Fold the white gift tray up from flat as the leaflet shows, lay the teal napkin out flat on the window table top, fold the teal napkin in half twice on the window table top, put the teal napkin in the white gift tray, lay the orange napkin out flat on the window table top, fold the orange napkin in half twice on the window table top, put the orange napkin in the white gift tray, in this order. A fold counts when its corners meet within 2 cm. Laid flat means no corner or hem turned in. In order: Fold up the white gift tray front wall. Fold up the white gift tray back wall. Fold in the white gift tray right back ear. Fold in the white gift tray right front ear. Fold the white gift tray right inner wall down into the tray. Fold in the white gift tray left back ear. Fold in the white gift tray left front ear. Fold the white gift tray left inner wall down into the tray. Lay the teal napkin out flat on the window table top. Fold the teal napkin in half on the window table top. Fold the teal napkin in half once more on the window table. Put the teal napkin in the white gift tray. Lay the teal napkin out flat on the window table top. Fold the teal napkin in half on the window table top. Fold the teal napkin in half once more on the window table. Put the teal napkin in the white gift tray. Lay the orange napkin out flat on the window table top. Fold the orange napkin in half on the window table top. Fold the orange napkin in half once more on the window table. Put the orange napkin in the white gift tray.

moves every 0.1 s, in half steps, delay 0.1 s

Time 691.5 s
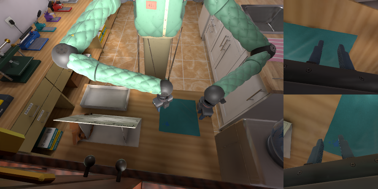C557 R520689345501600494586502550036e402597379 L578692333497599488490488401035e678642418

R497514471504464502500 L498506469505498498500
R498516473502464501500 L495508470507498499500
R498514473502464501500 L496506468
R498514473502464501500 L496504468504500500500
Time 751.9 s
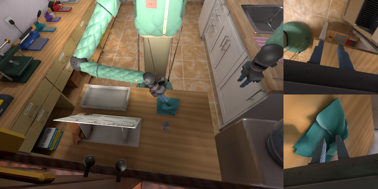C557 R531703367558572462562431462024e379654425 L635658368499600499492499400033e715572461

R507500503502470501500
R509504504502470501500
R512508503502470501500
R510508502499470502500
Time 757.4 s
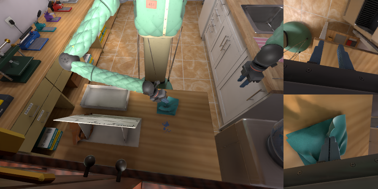C557 R534705367567574492573432492001e380631406 L635658368499600499492499400033e715572462

R483498504
R480496503
R478496502
R478498502
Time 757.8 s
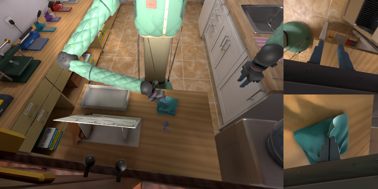C557 R530705368567574492573433492001e378630407 L635658368499600499492499400033e715572462

R480498503
R480498501
R478500502
R477502504
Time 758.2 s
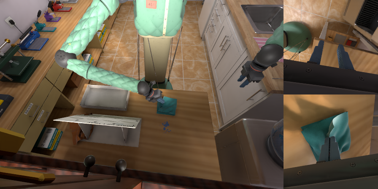C557 R526706368567574492573432492001e375629409 L635658368499600499492499400033e715572462

R478502506
R479502504
R479502504
R481500503e497488497
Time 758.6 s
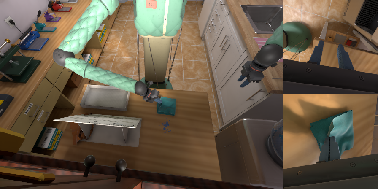C557 R522707368567574492573432492001e372628412 L635658368499600499492499400033e715572462

R486500503
R491500501
R495500502
hold
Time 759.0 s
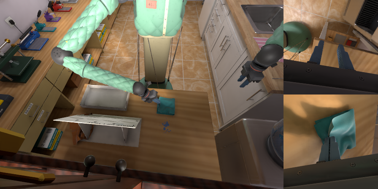C557 R519707368567574492573432492001e370626413 L635658368499600499492499400033e715572462

hold
R497496503500500500514
R495494502500500500510
R495494502
R494494504500500500505
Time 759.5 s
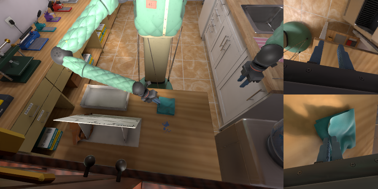C557 R519707368567574492573433492014e369626413 L635658368499600499492499400033e715572462

R483490506
R469482507500500500508
R463466507
R465452505499500502504
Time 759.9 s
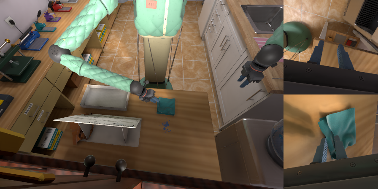C557 R514704369567574492573433491019e366624415 L635658368499600499492499400033e715572462

R480452501501500507500
R496458498503500514500e510466470
R506466496504500521500
R509470495504502523503
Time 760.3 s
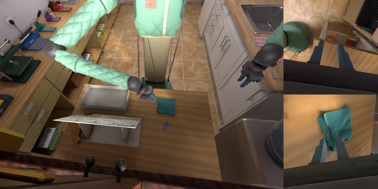C557 R511695368561579493578438491023e363617414 L635658368500600499492499400033e715572462

R509470495505502526500
R506472496505502526500
R505472498503502525500
R505474498502502522500
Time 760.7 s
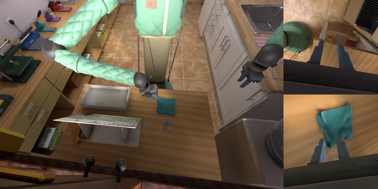C557 R513690367546589495588454487026e369611405 L635658368499600499492499400033e715572462

R503478499503502519500
R503484499504500512505
R500490500501500507500
hold
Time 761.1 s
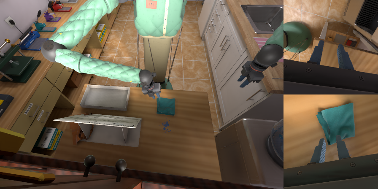C557 R514686366535594496593465486026e375606398 L635658368499600499492499400033e715572462

hold
R498498504500500500497
hold
R499498502
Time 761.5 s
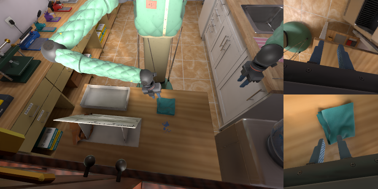C557 R514686366534594496593466486028e376605398 L635658368499600499492499400033e715572462

hold
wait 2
R508506501500500500496e515502489
R519516501500500500489
R530526501
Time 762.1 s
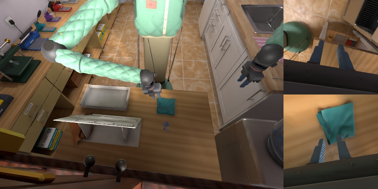C557 R515686366534594496593466486028e377605397 L635658368499600499492499400033e715572462

R535534499498500499488
R539536499
R537538500500500500497
R539534501e546526478
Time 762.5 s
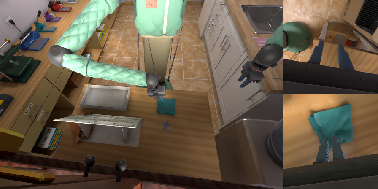C557 R522694365534594496593466486010e384611393 L635658368499600499492499400033e715572462

R540534497498500499495
R538538498
R532540502
R521534502e532524489
